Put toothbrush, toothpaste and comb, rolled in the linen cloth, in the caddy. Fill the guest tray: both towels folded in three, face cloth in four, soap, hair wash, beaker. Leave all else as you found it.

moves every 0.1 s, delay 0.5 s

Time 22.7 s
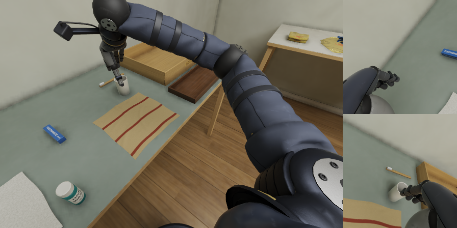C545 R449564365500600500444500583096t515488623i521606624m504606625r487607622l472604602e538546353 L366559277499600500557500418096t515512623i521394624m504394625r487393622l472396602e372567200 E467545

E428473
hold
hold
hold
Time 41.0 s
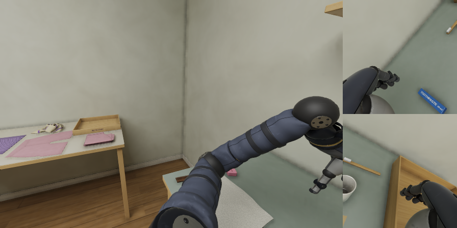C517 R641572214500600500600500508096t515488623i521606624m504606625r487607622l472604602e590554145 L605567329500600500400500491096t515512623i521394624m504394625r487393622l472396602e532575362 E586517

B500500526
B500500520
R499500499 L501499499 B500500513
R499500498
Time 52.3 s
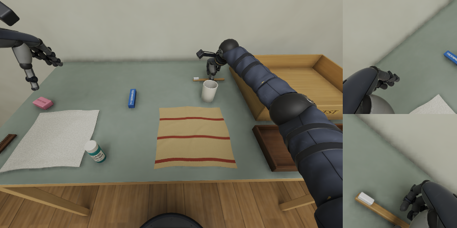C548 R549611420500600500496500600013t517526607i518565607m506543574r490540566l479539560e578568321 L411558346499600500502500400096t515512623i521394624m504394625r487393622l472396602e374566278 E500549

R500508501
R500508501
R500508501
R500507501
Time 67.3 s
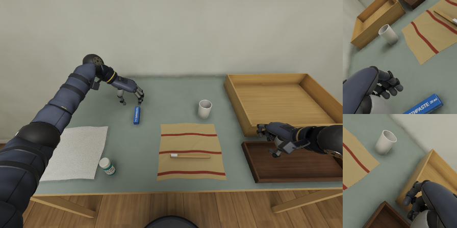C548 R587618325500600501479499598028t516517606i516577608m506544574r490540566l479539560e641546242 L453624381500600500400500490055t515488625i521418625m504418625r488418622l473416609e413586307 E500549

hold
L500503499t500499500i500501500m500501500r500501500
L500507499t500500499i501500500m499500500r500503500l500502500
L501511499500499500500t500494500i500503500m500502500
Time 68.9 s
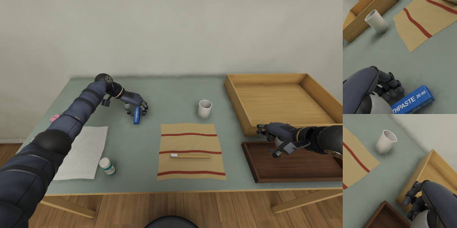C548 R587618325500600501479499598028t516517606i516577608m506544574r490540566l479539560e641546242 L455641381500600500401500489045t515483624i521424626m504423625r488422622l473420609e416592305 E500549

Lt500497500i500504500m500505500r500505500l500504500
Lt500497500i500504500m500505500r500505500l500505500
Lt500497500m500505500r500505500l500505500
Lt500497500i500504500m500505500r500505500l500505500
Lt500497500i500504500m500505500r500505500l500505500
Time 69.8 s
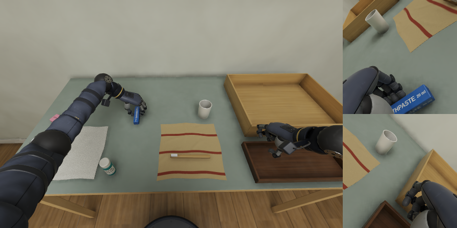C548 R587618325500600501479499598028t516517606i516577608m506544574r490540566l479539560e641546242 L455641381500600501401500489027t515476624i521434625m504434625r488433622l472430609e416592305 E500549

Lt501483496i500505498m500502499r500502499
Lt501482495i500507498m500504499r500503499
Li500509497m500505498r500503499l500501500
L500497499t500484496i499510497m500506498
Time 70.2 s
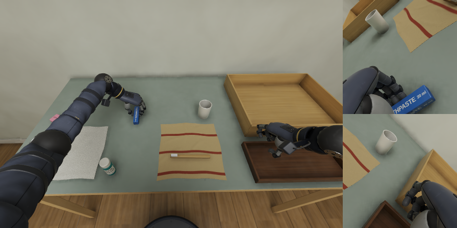C548 R587618325500600501479499598028t516517606i516577608m506544574r490540566l479539560e641546242 L455641381500600501401500489024t516476624i521438625m504438625r488439622l472437609e416592305 E500549

L500492499
L501486498t499484496
L502480497
L504477495500499500500
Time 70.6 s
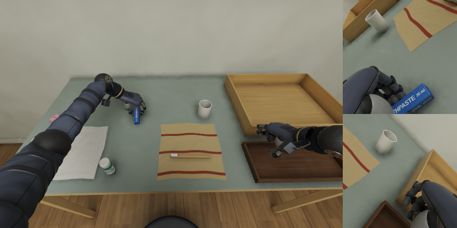C548 R587618325500600501479499598028t516517606i516577608m506544574r490540566l479539560e641546242 L455641381500600501401500489021t517473624i521437625m504437625r487438622l472440609e416592305 E500549

L506479494500497500500
L508484492500492500500e487501493
L511488489500487500500
L514491486499485500500
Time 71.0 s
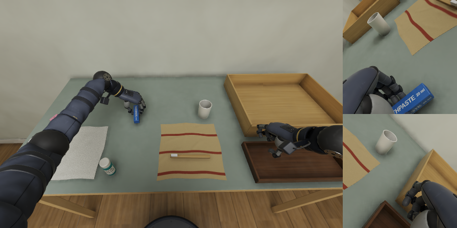C548 R587618325500600501479499598028t516517606i516577608m506544574r490540566l479539560e641546242 L455637380500600501401500489021t516473624i520437625m504438625r487439622l472440609e415591305 E500549

L518492484499484499500
L521493483500484499500
L524493482500484500500
L526494480500484500500
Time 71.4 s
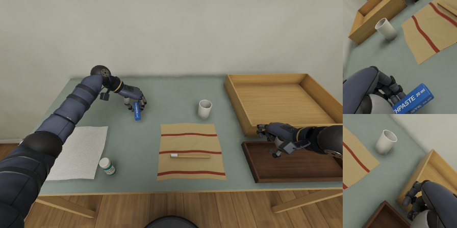C548 R587618325500600501479499598028t516517606i516577608m506544574r490540566l479539560e641546242 L459628377500600501403500478021t516473624i520437625m504438625r487439622l472440609e409591302 E500549

L527495479500484500500t498484495
L528496478500484499500
L530496478500484499500
L530497478499484500500
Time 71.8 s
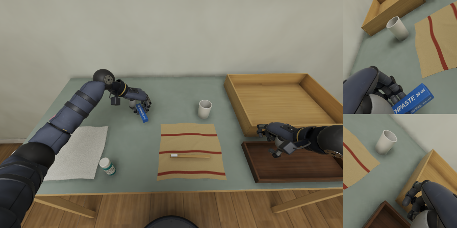C548 R587618325500600501479499598028t516517606i516577608m506544574r490540566l479539560e641546242 L468625370500600501411500455021t516473624i520437625m504438625r487439622l472440609e406596296 E500549

L530497479499483500500
L529498480500483500500
L528500480500484500500
L527500480500484500500
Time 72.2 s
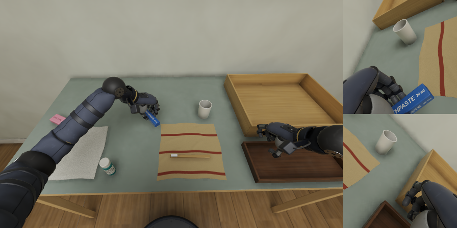C548 R587618325500600501479499598028t516517606i516577608m506544574r490540566l479539560e641546242 L481623360500600501424501435021t515473624i520437625m503438625r487439622l472440609e407600294 E500549

L528501480500484500500
L530504479500484500500
L532506478500484501500
L532506477500484501500
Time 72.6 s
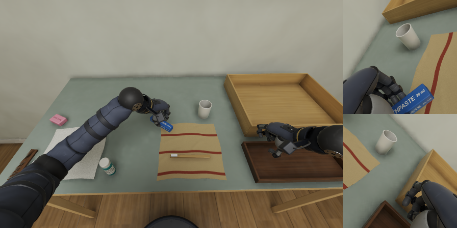C548 R587618325500600501479499598028t516517606i516577608m506544574r490540566l479539560e641546242 L493622352500600501442500418021t515473624i520437625m503438625r487439622l472440609e416606294 E500549

L531507478500484500500
L528509480500484500500
L525512482499484500500
L519512485500485500500
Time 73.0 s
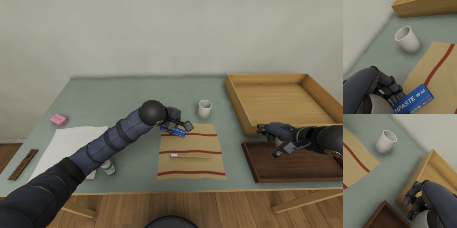C548 R587618325500600501479499598028t516517606i516577608m506544574r490540566l479539560e641546242 L506624343500600501464501407021t515473624i520437625m503438625r487439622l472440609e429611294 E500549

L513513489500486500500
L507513494500490500500
L503513497500495500500
L501511499
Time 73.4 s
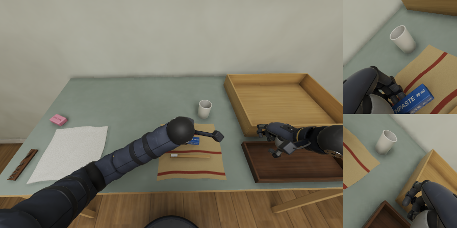C548 R587618325500600501479499598028t516517606i516577608m506544574r490540566l479539560e641546242 L518627336500600500485500401021t515473624i520437625m503438625r487439622l472440609e442615292 E500549

L500509499
L499506500
hold
Lt498484495m501505498
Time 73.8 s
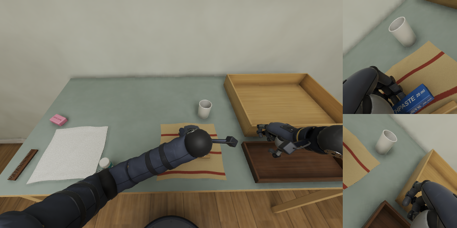C548 R587618325500600501479499598028t516517606i516577608m506544574r490540566l479539560e641546242 L523633332500600500503500400021t515473624i520437625m503438625r487439622l472440609e451618288 E500549

L500500500
hold
L500501499
L500502499500501500500
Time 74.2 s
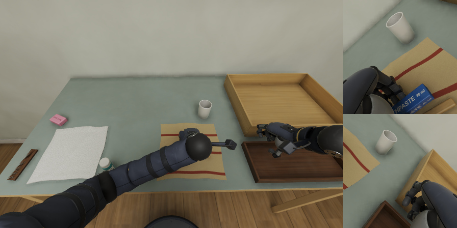C548 R587618325500600501479499598028t516517606i516577608m506544574r490540566l479539560e641546242 L523636332500600500503500400021t515473624i520437625m503438625r487439622l472440609e451619287 E500549

L500503499e497499502
L500505498500502500500
L500506498500502500500
L500507498500503500500
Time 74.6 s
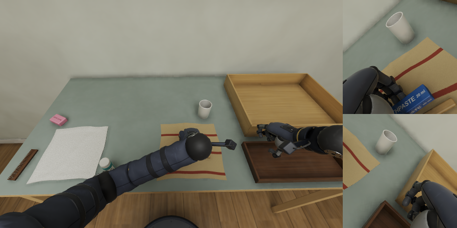C548 R587618325500600501479499598028t516517606i516577608m506544574r490540566l479539560e641546242 L523636331500600500503500400021t515474624i520438625m504438625r487439622l472440609e451619286 E500549

L500506499
L499505499500502500500
hold
L500501500
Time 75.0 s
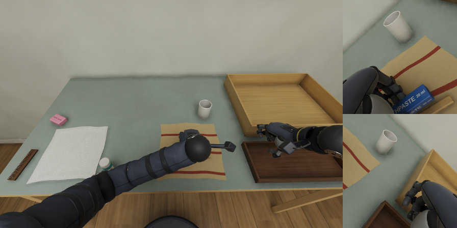C548 R587618325500600501479499598028t516517606i516577608m506544574r490540566l479539560e641546242 L523638331500600500501500400021t515474624i520438625m504438625r487439622l472440609e449619286 E500549

hold
hold
hold
Lt499487497i500507498m500504498
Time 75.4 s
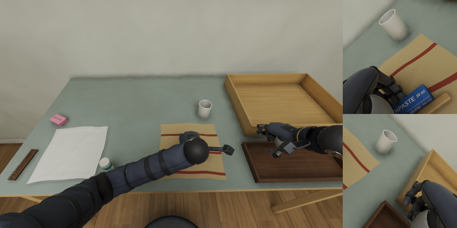C548 R587618325500600501479499598028t516517606i516577608m506544574r490540566l479539560e641546242 L523640330500600500498500400021t515474624i520438625m504438625r487438622l472440609e448619286 E500549

Lt500495499i500503499m500502499r500501500
Lt500501500i500499500m500499500r500499500l500499500
Lt500502500i500498500m500498500r500498500l500498500
Lt500502500i500497500m500497500r500496500l500496500
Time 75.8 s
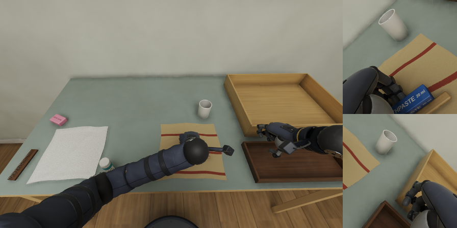C548 R587618325500600501479499598028t516517606i516577608m506544574r490540566l479539560e641546242 L523641330500600500498500400021t515474624i520438625m504438625r487438622l472440609e448619286 E500549

Lt500503500i500496500m500496500r500495500l500495500
Lt500506500i500492500m500491500r500489500l501490500
Lt500503500r500492500l500489500
Ll500490500
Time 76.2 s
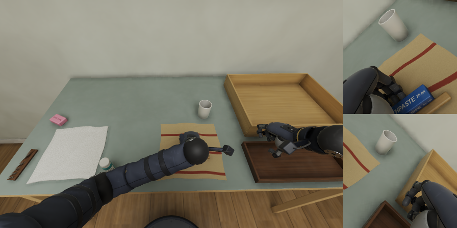C548 R587618325500600501479499598028t516517606i516577608m506544574r490540566l479539560e641546242 L523640330500600500498500400024t515476624i520436625m504437625r487437622l472439609e448619286 E500549

Li501498500
hold
hold
hold
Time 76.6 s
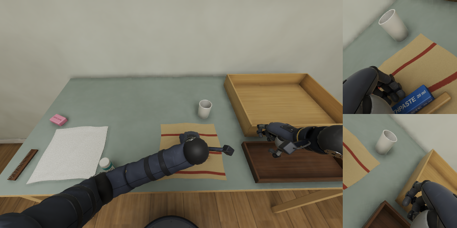C548 R587618325500600501479499598028t516517606i516577608m506544574r490540566l479539560e641546242 L523640330500600500498500400035t515480624i520430625m504430625r487429622l473431609e448619286 E500549

L500495500
L499490500
L499485500
L499481499
L498477500500499500500
L496475501500497500500
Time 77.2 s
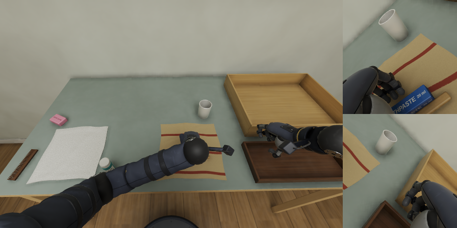C548 R587618325500600501479499598028t516517606i516577608m506544574r490540566l479539560e641546242 L523640330500600500498500400038t515480624i521427625m504427625r487426622l472424609e448619286 E500549

L487474502500494500500
L479475502500493500500e492489515
L479480502500495500500e471465541
L479487503499496501500e464454547
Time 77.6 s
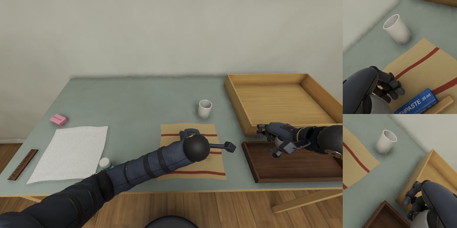C548 R587618325500600501479499598028t516517606i516577608m506544574r490540566l479539560e641546242 L523633330500600500498500400038t515480624i521427625m504427625r487426622l472424609e450618288 E500549

L479491504499495501500e470461533
L482491503499496500500e477470521
L481489502499496500500e478473517
L469487502500495500500e470469514
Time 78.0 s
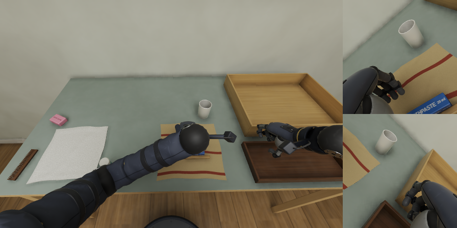C548 R587618325500600501479499598028t516517606i516577608m506544574r490540566l479539560e641546242 L517622331500600501506501400038t515480624i521427625m504427625r487426622l472424609e445610297 E500549

L456485503500493500500e457465510
L450488503499491500500e453464505
L451493501499491500500r500499500e455466499
L455496500500490501500e458467496
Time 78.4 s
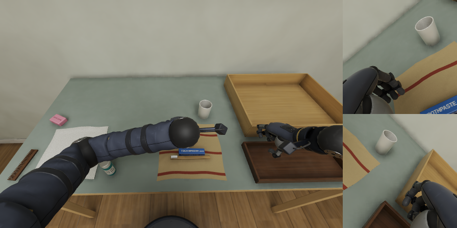C548 R587618325500600501479499598028t516517606i516577608m506544574r490540566l479539560e641546242 L508618332500600500512500401038t515480624i521427625m504427625r487426622l472424609e433596308 E500549

L457498500500489501500i500499500m500499500e462470492
L457500499499488500500e463469489
L456501498499488500500t500501500l500499500e465465487
L455500498500488500500e465466483
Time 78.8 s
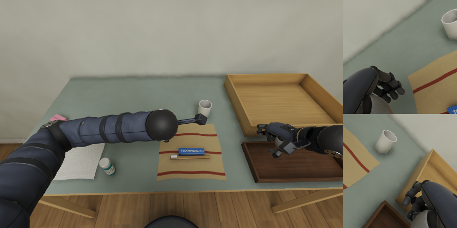C548 R587618325500600501479499598028t516517606i516577608m506544574r490540566l479539560e641546242 L490613333500600500523500403038t515480624i521427625m504427625r487426622l472424609e414581310 E500549

L454499498500488500500i500499500m500499500r500499500e467477477
L455499497500488501500e468487474
L455499496499488501500l500499500
L455499495499488500500
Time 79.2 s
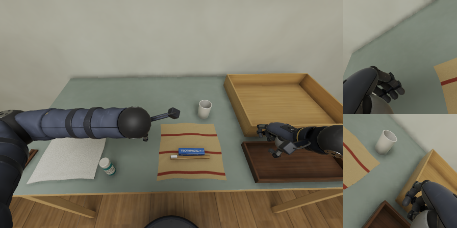C548 R587618325500600501479499598028t516517606i516577608m506544574r490540566l479539560e641546242 L471612332500600500539500408039t515480624i521426625m504426625r487426622l472424609e397567305 E500549

L455499496500488500500t500501500
L455500496500488500500
L455500497500488501500i500499500m500499500r500499499l500499500
L455500497500488501500
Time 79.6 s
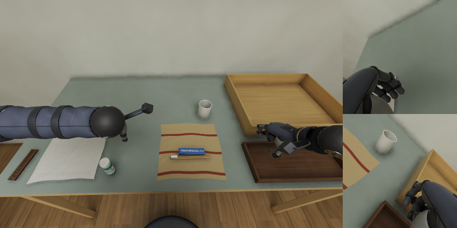C548 R587618325500600501479499598028t516517606i516577608m506544574r490540566l479539560e641546242 L451612331499600500555500417041t515481624i521425625m504425625r487425622l472423609e384560294 E500549

L455500497500488500500t500501500
L455500497500488500500
L456501498500488501500
L455501497500488501500
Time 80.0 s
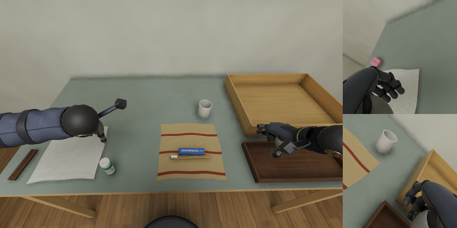C548 R587618325500600501479499598028t516517606i516577608m506544574r490540566l479539560e641546242 L432612329500600500570500428041t515481624i521425625m504425625r487425622l472422609e373558278 E500549

L453501496500488500500
L450503493500489500500
L448505491500489500500
L447507490501489500500
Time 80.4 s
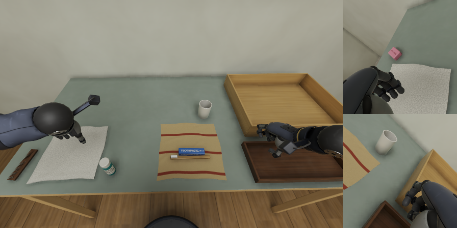C548 R587618325500600501479499598028t516517606i516577608m506544574r490540566l479539560e641546242 L412612327500600499581500442043t515482624i521424625m504424625r487424621l472422609e367556263 E500549

L447508490501489500500
L449509490500489501500
L452510489500489501500
L457512490500489500500
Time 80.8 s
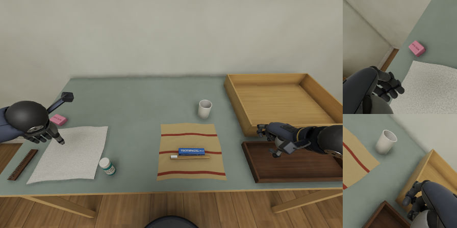C548 R587618325500600501479499598028t516517606i516577608m506544574r490540566l479539560e641546242 L391613325500600499590500457043t515482624i521424625m504424625r487424621l472422609e364553248 E500549

L463514492500489500500
L471515494500489501500
L478515495500489501500
L484517496500493500500
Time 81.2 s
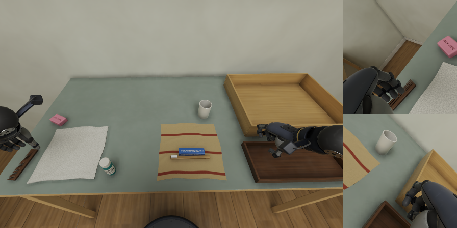C548 R587618325500600501479499598028t516517606i516577608m506544574r490540566l479539560e641546242 L368617320500600500596500472043t515482624i521424625m504424625r487424621l472422609e363550238 E500549

L489520496
L493521497
L496520499
L499516501
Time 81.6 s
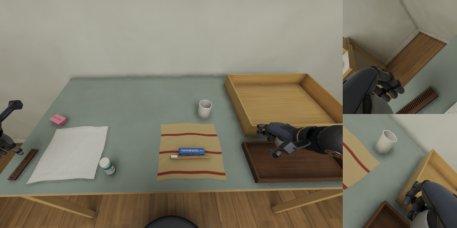C548 R587618325500600501479499598028t516517606i516577608m506544574r490540566l479539560e641546242 L354623316500600499599500489043t515482624i521424625m504424625r487424621l472422609e364550238 E500549

L499512501
L500506500
hold
hold
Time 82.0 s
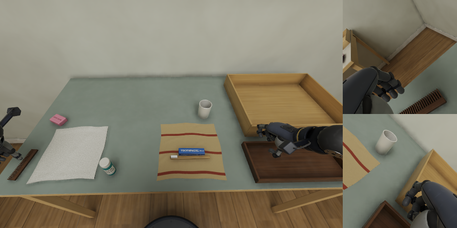C548 R587618325500600501479499598028t516517606i516577608m506544574r490540566l479539560e641546242 L349632315500600499600500493043t515482624i521424625m504424625r487424621l472422609e363551239 E500549

hold
hold
Lt500503501i499496501m500503499
Lt500511502i497487502m500516490r501510497l501504499
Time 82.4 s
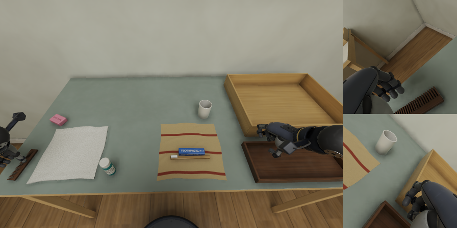C548 R587618325500600501479499598028t516517606i516577608m506544574r490540566l479539560e641546242 L349636315500600499600500493043t515482624i521424625m504424625r487424621l472422609e363551241 E500549

Lt500521501i495479501m501530470r502529480l505525492
Lt500525498i495478498m502528461r502534460l507537474
Lt501519497i497484496m501513466r501522454l505531458
Lm501503479r501508470l502514464
Lm501501490l500502478
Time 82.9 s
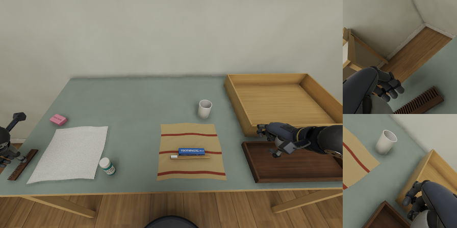C548 R587618325500600501479499598028t516517606i516577608m506544574r490540566l479539560e641546242 L349636315500600499600500493047t514486625i520419627m504430622r487426620l472423609e363551241 E500549

Lt500501500m501501495r500500497
Lm500500498r500500498l501500496
Lr500500498
Lt500498501i500499500r500500497l500500498
